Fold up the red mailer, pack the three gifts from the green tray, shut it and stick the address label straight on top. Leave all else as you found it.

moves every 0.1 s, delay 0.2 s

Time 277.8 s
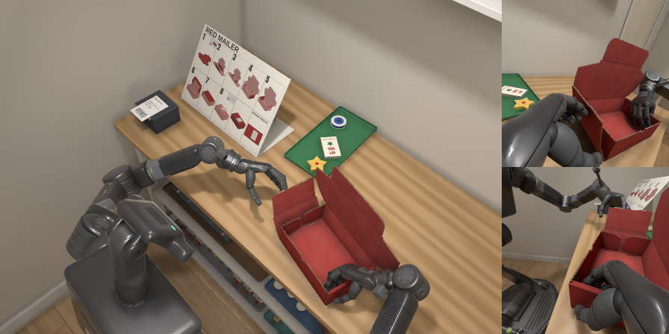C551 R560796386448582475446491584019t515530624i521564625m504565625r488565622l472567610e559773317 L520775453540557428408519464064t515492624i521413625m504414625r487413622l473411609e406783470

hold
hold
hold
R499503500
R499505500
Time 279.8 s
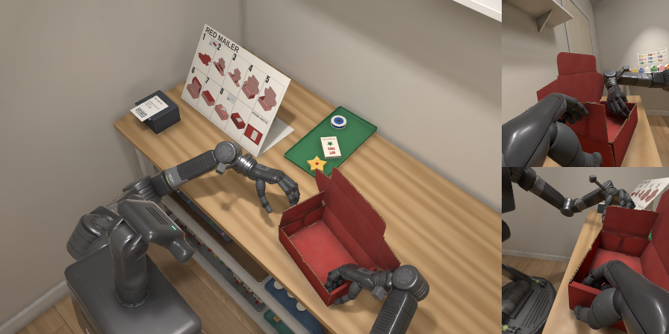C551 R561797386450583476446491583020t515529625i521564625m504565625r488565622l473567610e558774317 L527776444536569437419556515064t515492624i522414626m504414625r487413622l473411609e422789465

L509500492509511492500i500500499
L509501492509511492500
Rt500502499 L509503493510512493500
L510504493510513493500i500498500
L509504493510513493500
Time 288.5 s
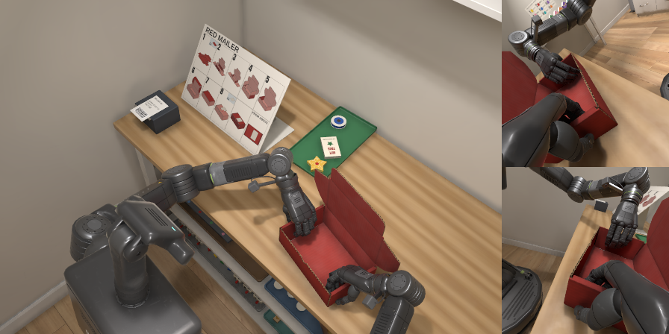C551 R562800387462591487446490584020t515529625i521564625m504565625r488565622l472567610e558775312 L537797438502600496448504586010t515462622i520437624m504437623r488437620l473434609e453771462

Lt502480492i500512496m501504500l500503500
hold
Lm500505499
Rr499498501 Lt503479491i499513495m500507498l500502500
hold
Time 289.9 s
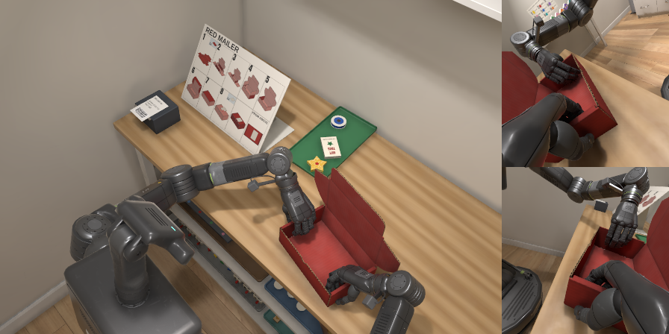C551 R562800387461591487446489584020t515529625i521564625m504565625r487565622l472567610e558775312 L537797439502600495448505585008t515463623i521440624m504440623r488438620l473439609e453771462

Lt501519500i500485501m500486501r500488501l499486500
Lt501520501m500488501r500488501l500489500
Rt497518494 Lt500511501i500492500m500493501r499494501l500493500
Rr500496500 Li500498500
Lm500499501
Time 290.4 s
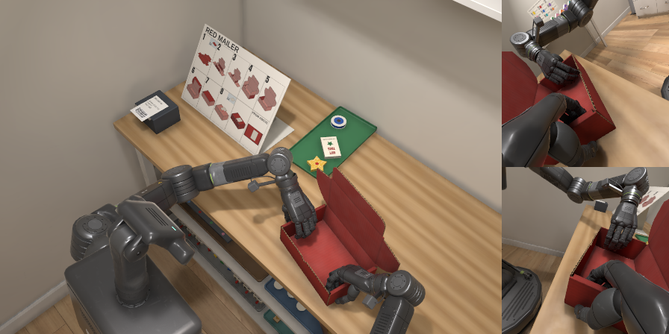C551 R562800388461591487447489584019t515530624i521564625m504565625r487566622l472567610e558776312 L537797438502600495449506586042t515482623i521425625m504425625r488424621l472423610e453771462

Rt497517494r500495500 L499500500498500501500
L498501499495500504500
L497502499492500507500
L496502499491500509500
Rt497516495 L496501498491499509500
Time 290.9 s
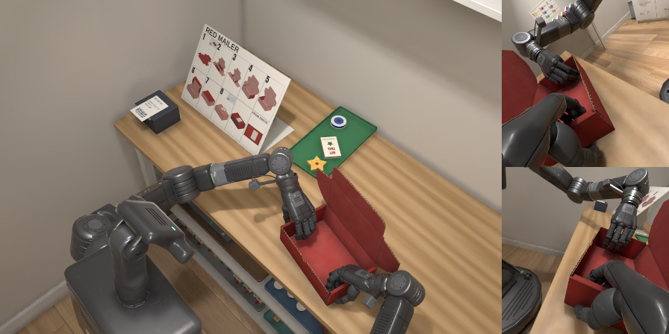C551 R562800388461591487447489584019t515530624i521564625m504565625r487566622l472567610e558776312 L536797438499600490448508585044t515483624i521424625m504424626r487423622l473421610e453771461

Rr500494500 L497501498491499509500
L497502498491500509500
L497502498491500509500
Rt497516495 L497502499493499508500
hold
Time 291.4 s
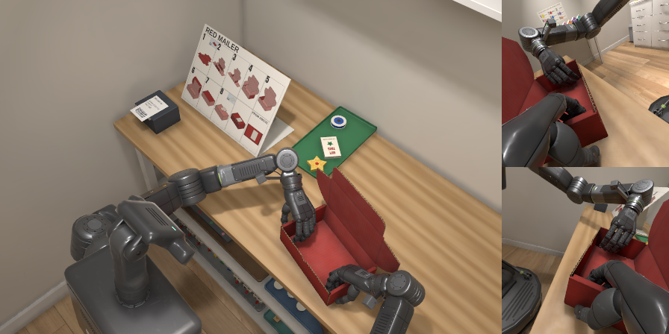C551 R562800388461591487447489584019t515530624i521564625m504565625r487566622l472567610e558776312 L534798436481594473446513583044t515483624i521424625m504424626r487423622l473421610e459770457

L498500500499500501500
Rt497515495r500494500
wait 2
Rr500494499
hold
Rt496515495 L499500502
R498508499
Rr500493499 L499500501
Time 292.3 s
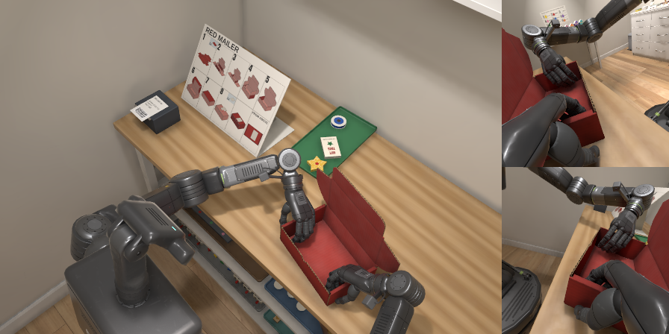C551 R562800388461591488447489584020t515529624i521564625m504565625r487565622l472567610e558776312 L533798436478593470445514582044t515483624i521424625m504424626r487423622l473421610e460770457

hold
hold
L499501500499500501500
L499503501
Rt497514496r500495500 L500504501499500502500
Rr500496500 L500506501
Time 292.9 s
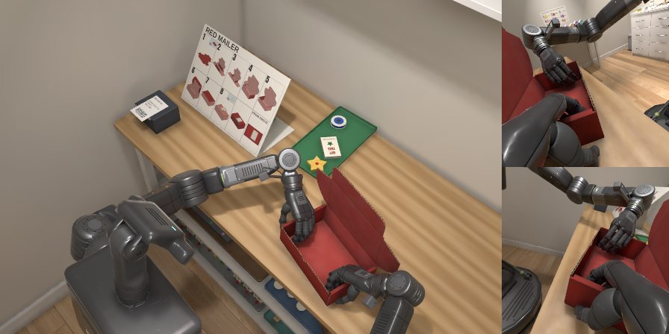C551 R562800388461591487447489584019t514530624i521564625m504565625r487564621l472567610e558776312 L533799436477592469445514582044t515483624i521424625m504424626r487423622l473421610e460770457

L500508501499499503500
Rt497513496r500497500 L499509501498499504500
L499511502498500505500
Rt498513496r500498500 L499513502498500506500
Rr500499501 L499513502l500500499
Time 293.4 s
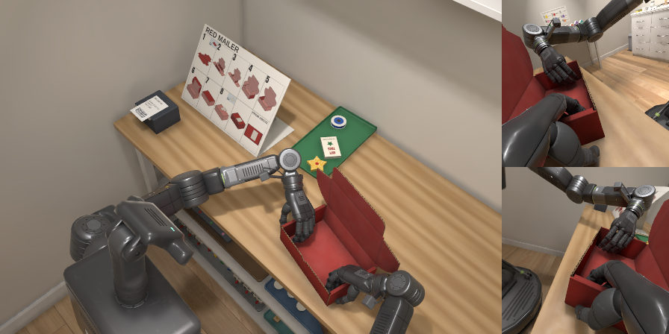C551 R562800387462591487447490584019t514530624i521564625m504565625r488562621l472567610e558775312 L533799436477592469445514582044t515483624i521424625m504424626r487423622l472421610e461770456

Rt498512496
Rr500500501 L498513502497499507500
hold
Rt499511497r499501501
Rr499502501
hold
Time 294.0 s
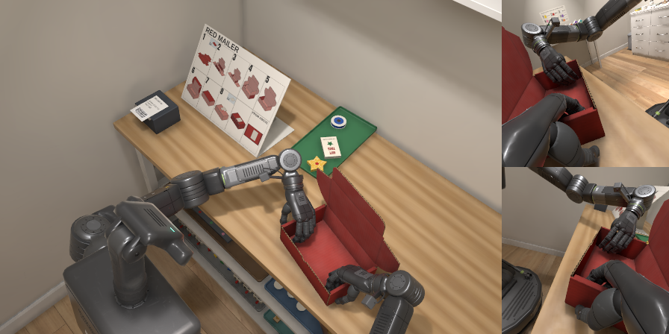C551 R562800387462591487447490584019t514530624i521564625m504565625r487563621l472567610e558775312 L534800436478593470445514583044t515483624i521424625m504424626r487423622l472421609e461770456

hold
R499501501t499506498i500505500m500504500r499507502l500504500 L499504502
R499495501t500498499i500510500m500510500r499515501l500510500 L499496502497499507500
R500488500501501499500t500493499i500512500m500511500r500516501l501511500 L499487502499499504500
R500481499504501495500t501489500r500513500 L498478500503499499500e497488506
R498473497506501492500t501489501r501503500 L497465499508498495500
R498469496507501490500r501499500 L497459501510497492500
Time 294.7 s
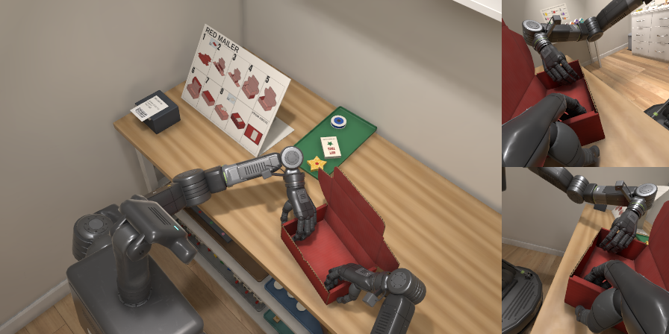C551 R563797388463592487447490584032t514527623i521574625m504574625r487577622l472577610e558775312 L534797437476592470444512582044t515483624i521424625m504424626r487423622l472421609e461769456

R500468495506503489500t501496501 L498460504510493493500
R502467495505505490500 L498465507509489495500
R503466494505507492500 L495478512508486497500
R503468492505509493500r500499499 L493491516505484499500
R504476489503511495500 L491499519504484500500
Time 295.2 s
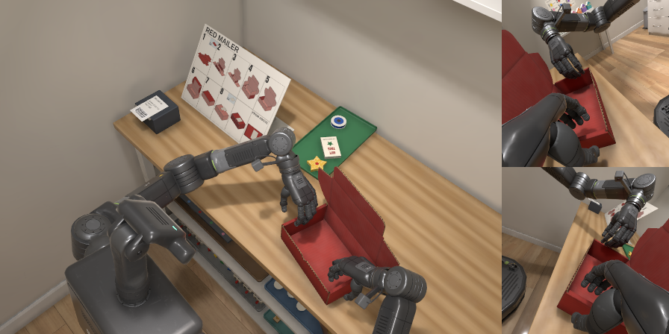C551 R564780386481598500451491587044t515517624i521577625m504576625r488578622l473578610e560768303 L534777441490599486433504574044t515483624i521424625m504424626r487423622l472421609e454761464

R505484487502512496500e499490476 L491499519504484501500
R506488485502513497500 L491499519504483501500e481498512
R506488485502513498500 L491499518504483501500
R506488485502514498500 L490498519505483500500
R505489486502514498500 L490499520505483500500
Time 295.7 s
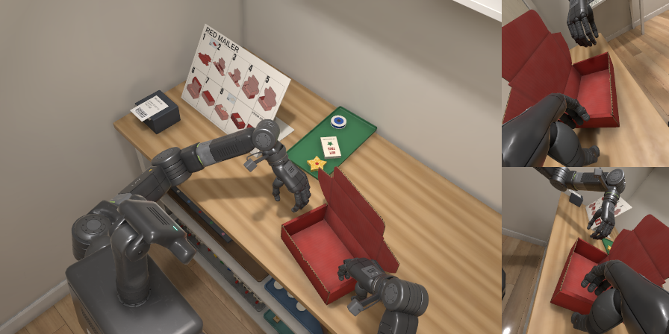C551 R567771380488599507468490594044t515517624i521577625m504576625r488577621l473579610e559764294 L530777450492599490416498554044t515483624i521424625m504424626r487423622l472421609e446761469

R505489486502514498500 L490500519504483501500
R506488485502513498500 L492500519504484501500
R506488485502513498500 L495501520503484500500
R507488486502513497500 L497502522503483500500
R506488487502513497500 L498504523502483501500
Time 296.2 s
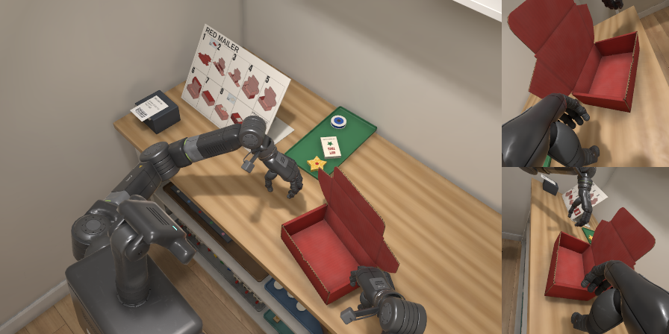C551 R572765371495599513494486599044t515517624i521577625m504576625r488577621l473579610e555758278 L527777461493600496403494523044t515483624i521424625m504424626r487423622l472421609e436760474

R506488487502514498500 L499504524501483501500
R506489488501514499500 L499504524501482500500
R505490489501514499500 L500504523501483500500
R505489490501514499500 L500505523501483501500
R505489490501514499500 L500505524502483501500
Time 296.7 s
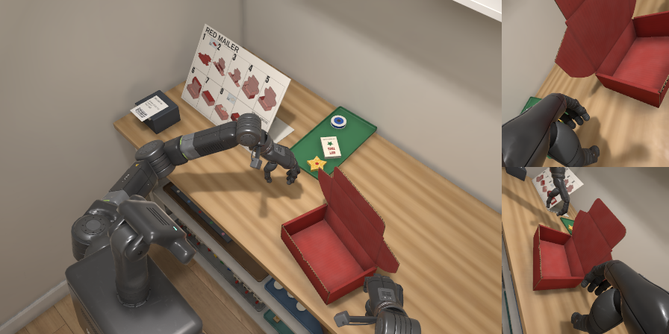C551 R575759365502599516518483597044t515517624i521577625m504576625r488577621l473579610e550753269 L527779473493600496401493492044t515483624i521424625m504424626r487423622l472421609e434760475

R504489490502513499500 L500504524502483500500
R504490490502513499500 L500504524502483500500
R504490490501514499500 L502505524501482500500
R504490490501514499500 L505508525501482501500
R504489490501514498500 L512512527502483501500
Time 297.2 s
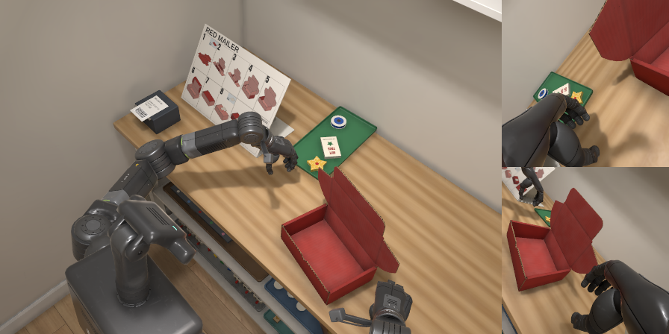C551 R579754360508598518541481589044t515517624i521577625m504576625r488577621l473579610e546747263 L528782486493600496408492461044t515483624i521424625m504424626r487423622l472421609e435759475

R505489490501514498500 L518515529502483501500
R505489490501514499500 L522517529502483500500e527495489
R504490490502514499500 L522518530502483500500
R503491491502512499500 L518515526502485500500
R502493493501509499500 L513512520501489500500
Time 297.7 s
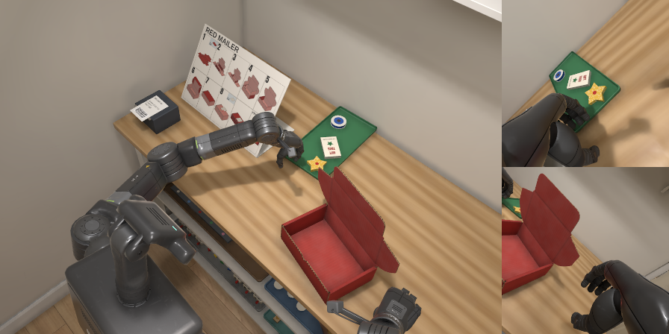C551 R582750355514598517560478577044t515517624i521577625m504576625r488577621l473579610e544745261 L536789499493600496423492437044t515483624i521424625m504424626r487424622l472421609e443758471

L507506511501494499500
L502501504
hold
R498498500
hold
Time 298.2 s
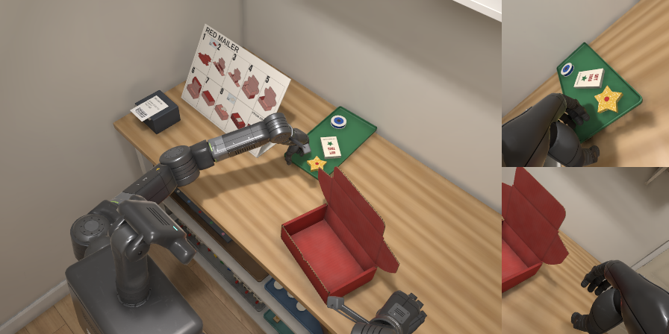C551 R583748353517597517568476570044t515517624i521577625m504576625r488577621l473579610e543743259 L541794506493600496432493427044t515483624i521424625m504424626r487424622l472421609e453756466

hold
R499499500 L499499500
R498499501
hold
L498498499
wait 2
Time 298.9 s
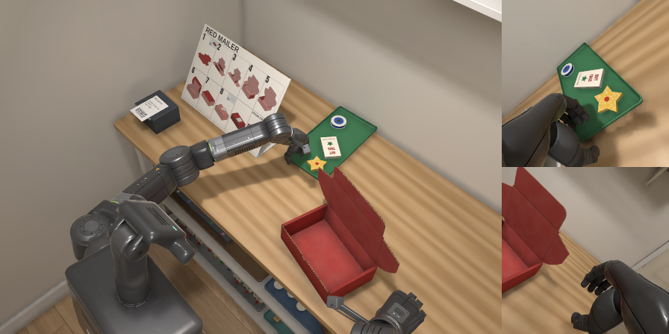C551 R583748353517597517567476570044t515517624i521577625m504576625r488577621l473579610e544744260 L541794506494600496432493427044t515483624i521424625m504424626r487424622l472421609e453756466

hold
L498499501500499500500
R498499501 L496499501 B501500498
R498499503 L494499502500499500500 B501501496
R498499505500499500500 L492499503500499500500 B501501494
R497498507500498500500 L489499504500498500500 B502501493
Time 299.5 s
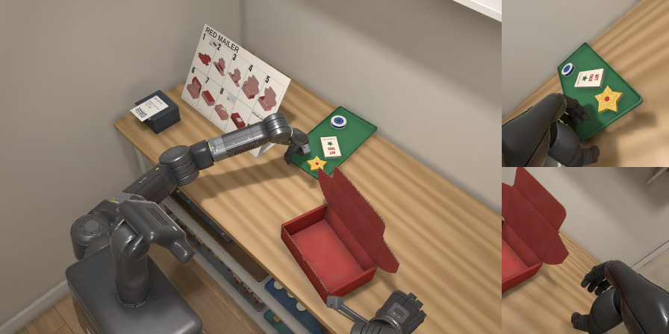C551 R583748353517597517568476570044t515517624i521577625m504576625r488577621l473579610e544744260 L541793506493600497432493427044t515483624i521424625m504424626r487424622l472421609e453756467

R497498507500498500500 L486499504500498500500 B503501491
R497499508499498500500 L484500504500498500500 B503502489
R496499510499497500500 L482500505500498500500 B504502487
R495498511500497500500 L480499506500497500500 B505502486
R496499512501497500500 L478499507499496500500 B505502484
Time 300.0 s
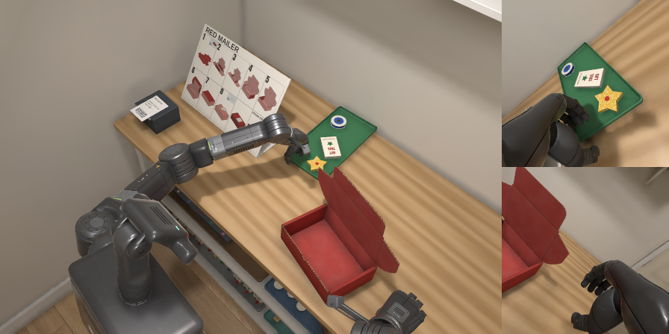C551 R583748353516597516568477570044t515517624i521577625m504576625r488577621l473579610e545748263 L541794506493600497432493427044t515483624i521424625m504424626r487424622l472421609e451758471

R496500513500496500500 L477499507499496500500 B505502482
R495499514500496500500 L474499508500496500500 B505503481
R495498515500496499500 L473498509500496500500e477501510 B505503481
R494498516500496499500 L471499510500496500500 B506503479
R494499517500495500500 L470499509500496500500 B507503478
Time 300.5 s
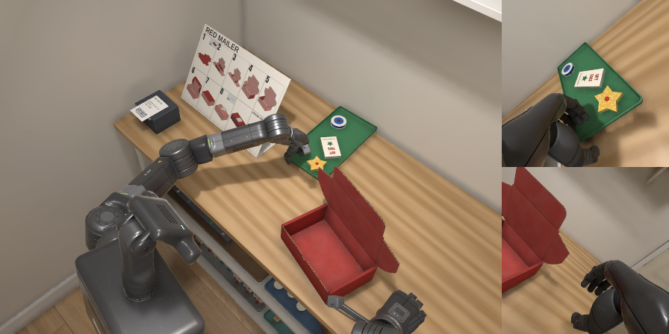C551 R583748353516597517568477570044t515517624i521577625m504576625r488577621l473579610e546750264 L541793506494600497432493427044t515483624i521424625m504424626r487424622l472421609e451760477

R495499517500495500500 L470500509500495500500 B507503477
R495499518500495500500 L469499510499495500500 B507503477
R494498517500495500500 L469499509499495501500 B507503477
R494499517500495500500 L468498510500495501500 B507503476
R494499518500495500500 L468499510500495500500 B507504475
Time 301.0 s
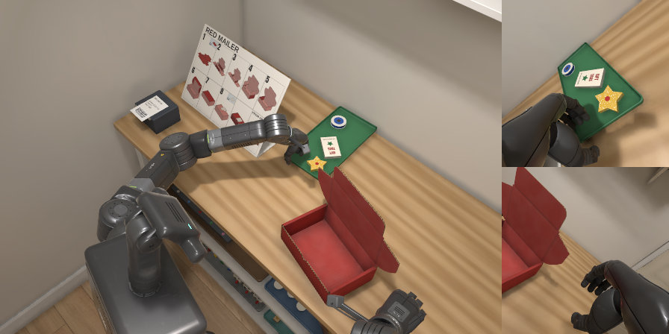C551 R583748353516597517567477570044t515517624i521577625m504576625r488577621l473579610e546754267 L541794506493600496432493427044t515483624i521424625m504424626r487424622l472421609e450762486

R494499518500495500500 L467499510500495500500 B507504476
R494499518500495500500 L468499510500495500500 B507503476
R494499518500495500500 L468499510500495500500e472495507 B507503476
R495499517501495500500 L470499509499495500500 B507503477
R495499516500495500500 L469499509499495500500 B507503477
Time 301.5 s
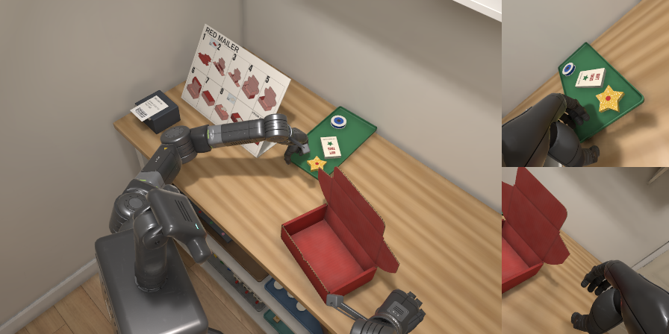C551 R583748353516597516568477570044t515517624i521577625m504576625r488577621l473579610e545755268 L541793506494600497432494427044t515483624i521424625m504424626r487424622l472421609e450762491

R495499516500496500500 L470499508500496501500 B506503478
R495499515500496499500 L472499508500496501500 B506503479
R495499514500496499500 L473498508500496500500 B506503480
R496499514500496500500 L475498508500496500500 B506503480
R496499513500496500500 L476499507500496500500 B505503482
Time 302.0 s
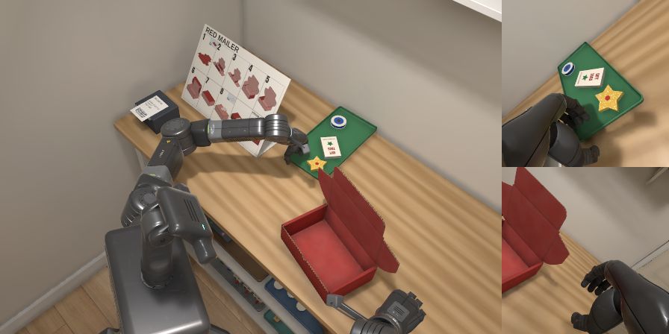C551 R583748353517597516568477570044t515517624i521577625m504576625r488577621l473579610e544756269 L541794506493600497432493427044t515483624i521424625m504424626r487424622l472421609e449759498

R496499512501496500500 L478499507500497500500 B505502483
R496499510501497500500 L479499506500497500500 B505502485
R497499509500497500500 L483498504500497500500 B504502487
R497499508 L484499504 B503502488
R497499507500498500500 L486498504500498500500 B503501489
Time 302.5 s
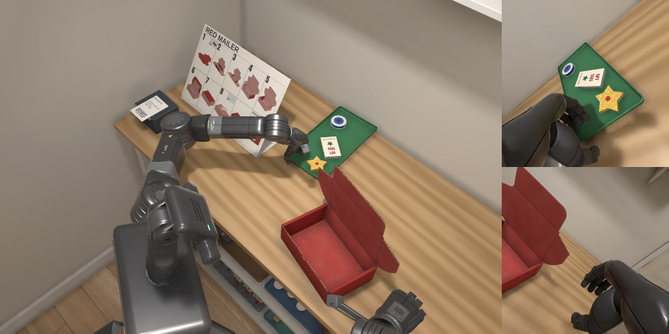C551 R583748354516597517567477570044t515517624i521577625m504576625r488577621l473579610e544757270 L541794506494600497432493427044t515483624i521424625m504424626r487424622l472421609e449756502

R497499505500498500500 L488498503 B502501491
R499499503 L492499501500498501500 B502501494
R498499502500499500500 L494499501 B501501496
L496499501 B501501497
R499499500
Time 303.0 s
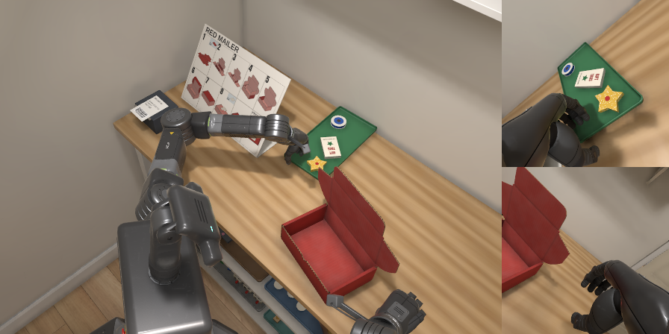C551 R583748353516597516568477570044t515517624i521577625m504576625r488577621l473579610e543757270 L541793506493600497433493427044t515483624i521424625m504424626r487424622l472421609e449754503

hold
hold
R499499499
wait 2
Lt500499500m500502499r500501500l500503501
L499500499501500498500t500493500i500506500m500506499r500505500l500507501
L499503498502500496500t500490500i500509500m500505500
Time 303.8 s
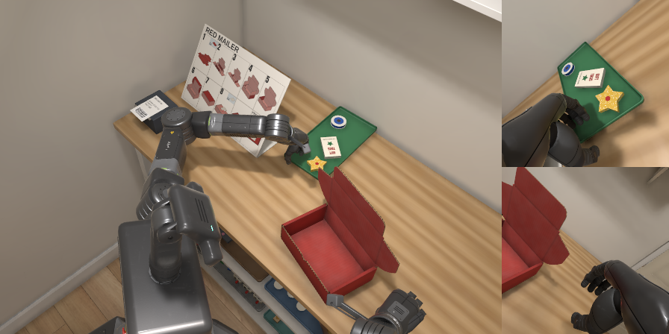C551 R583748354516597516568477570044t515517624i521577625m504576625r488577621l473579610e543757270 L541794506493600497432493427044t515483624i521424625m504424625r487424622l472422609e450754503

L499504498502500495500t500496500i500504500m500504500r500505500
L499505499502500496500t500497500i500504500m500504500r500505500l500504500
L500504499i500500501m500502500r500505500
L500505499501500499500t500492498i500504499
L500505499t500499500i500502500m500502500
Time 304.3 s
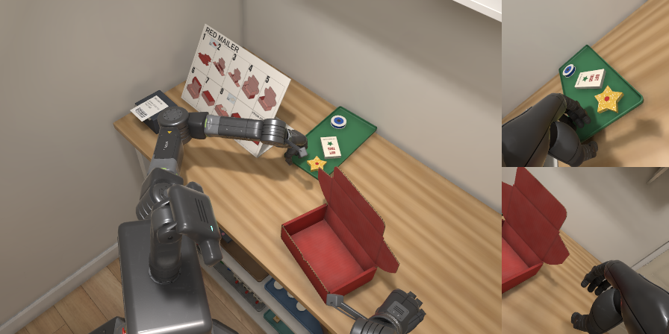C551 R583748354516597516568477570044t515517624i521577625m504576625r488577621l473579610e543757270 L541796506499600499432499427030t515476624i521431625m504431625r487431622l472430610e447754503

L499505499t500496499i500504499m500501500
L500504499t501487497i500509498m500504499
L500504499t500499500i500501500m500501500
L500504499t501491498i500504499m500504499
L500504499t499508503i500494502m500500501
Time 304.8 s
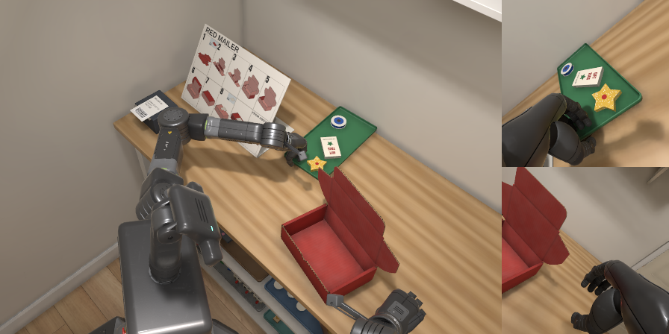C551 R583748354516597516568477570044t515517624i521577625m504576625r488577621l473579610e543757270 L542799506499600500432500427013t516465622i521439624m504434625r487433622l472431610e446755503

L500503499i500496501
L499503499t499508502
L499502499m500499500
L499499499
Li500497501
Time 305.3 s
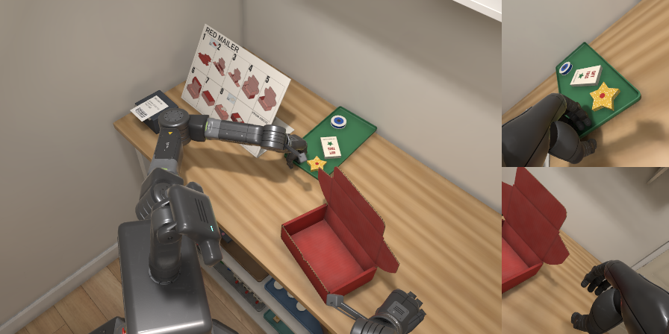C551 R583748353516597516568477570044t515517624i521577625m504576625r488577621l473579610e543757270 L542801506500600500432500427023t515473625i521435625m504434625r487433622l472431610e446755503

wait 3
Li500497500
Lt500498500i500499500m500501500r500501500l500502500
L500499500t500495500i500505500m500505500r500505500l500506500
L501499501i500504500
L501499501t500495500i500505500m500505500r500505500l500506499
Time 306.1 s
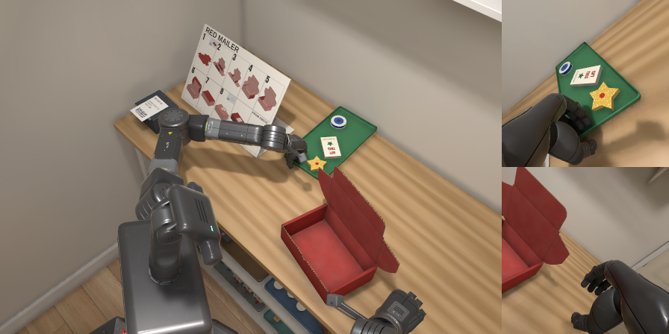C551 R583748354516597516568477570044t515517624i521577625m504576625r488577621l473579610e543757270 L542801506500600500432500427023t515472624i521434625m504434625r487434622l472432610e447755503

L501499501t500496500i500506500m500505500r500505500l500507500
L501499501t500496500m500505500r500505500
Lt500496500i500506500m500505500r500505500l501505500
Lt500495500i500506500m500505500r500505500l501506500
Lt500495500i500506500m500505500r500505500
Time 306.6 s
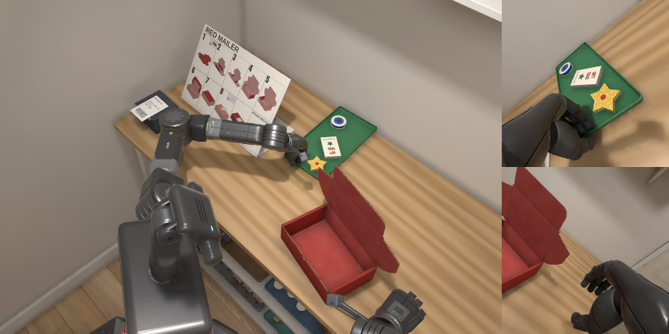C551 R583748354516597516568477570044t515517624i521577625m504576625r488577621l473579610e543757270 L543801507499600500432500427008t515465624i521442626m504442625r487442622l472442610e447755503

Lt500495500i500506500m500505500r500505500
Lt501495498i500503498m500500499r500505500l500503500
Lt501489496i499505497m500502498r501502499
Lt502483493i499508496m500503497r501504498
hold
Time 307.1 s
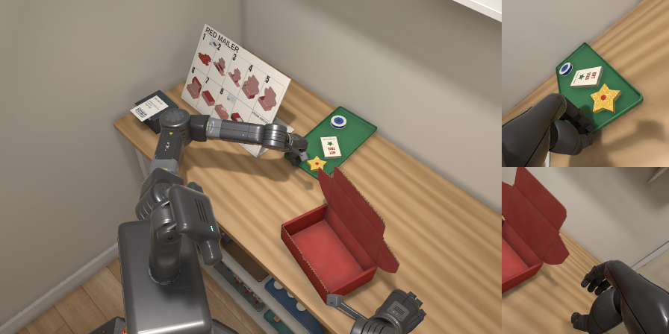C551 R583748354516597516568477570044t515517624i521577625m504576625r488577621l473579610e543757270 L543801507499600500432500427000t515462625i521447626m504447625r487448622l472448610e447755503

Lm500504498r500503499l500501499
Li499508497
Ll500501500
L500499499
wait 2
L499499499
L497499498500500499500
L495499497500501499500i500508497m501504499r501504498
L494499497
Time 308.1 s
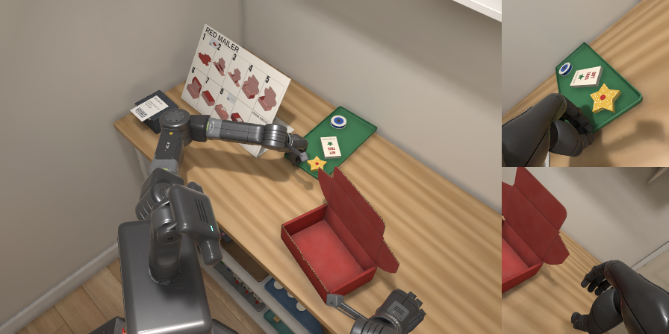C551 R583748354516597516568477570044t515517624i521577625m504576625r488577621l473579610e543757270 L543801507500600500432500427000t515461624i520448625m504447625r487448622l472450609e447755503

L493499497499501500500
L493499497
L493499497500501500500
L494499497
L493499498500501500500
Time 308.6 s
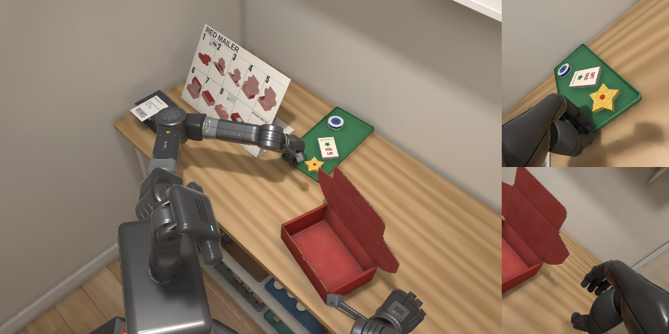C551 R583748354516597516568477570044t515517624i521577625m504576625r488577621l473579610e543757270 L540801506500600499431499428000t515461624i521447625m504447625r487448621l472450609e444754503

L493499499500502500500
L493499500500502500500
L493499500500502500500
L493499500500502500500
L493499499500502500500
